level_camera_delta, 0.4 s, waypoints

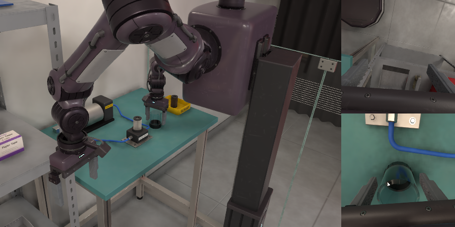R -26 796 1404, 1 100 0, -88 1 47, 78. L -203 574 646, 0 100 0, -50 0 -87, 110. Base. Camera 831, 3 47 88, 100 -6 0

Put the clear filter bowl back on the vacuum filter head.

R500500500500500500468 L500500500 B500500500
